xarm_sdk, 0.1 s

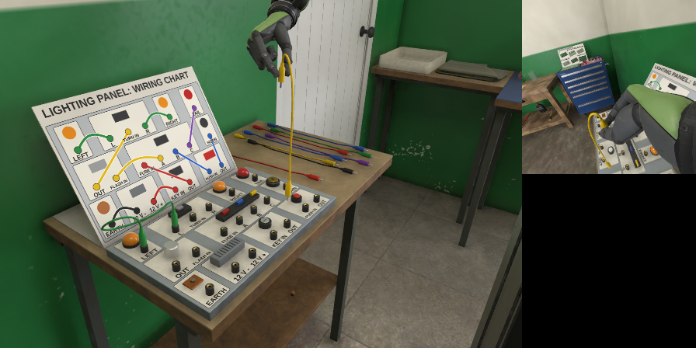R 386 -334 1140, -20 69 -70, 96 27 -1, 1, tips 16 35 124, 16 56 126, 6 45 63, -10 43 56. Camera 551 445 1332, -15 -87 -47, -99 16 1
arm.set_servo_cartesian([385.6, -334.4, 1140.5, -179.5, -45.6, 105.6])
arm.set_gripper_position(8)
arm.move_thumb(15.6, 34.8, 124.5)
arm.move_index(15.9, 56.4, 125.8)
arm.move_middle(6.4, 44.9, 62.8)
arm.move_ring(-10.0, 42.8, 55.7)

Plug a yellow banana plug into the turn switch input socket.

arm.set_servo_cartesian([385.7, -334.3, 1140.4, -179.5, -45.6, 105.6])
arm.set_gripper_position(0)
arm.move_thumb(17.5, 49.5, 119.6)
arm.move_index(17.9, 42.1, 120.3)
arm.move_middle(6.4, 44.9, 62.7)
arm.move_ring(-9.9, 42.8, 55.7)
